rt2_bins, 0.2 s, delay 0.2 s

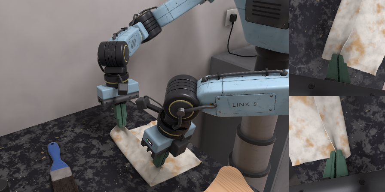R 512 -147 935, 1 13 -99, 99 -11 0, 2. L 529 54 937, 1 -30 -95, -100 -4 0, 1. Camera 855 443 1379, -52 -72 -46, -81 59 0

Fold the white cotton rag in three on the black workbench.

0 123 128 119 128 128 128 255 123 128 118 128 127 125 253
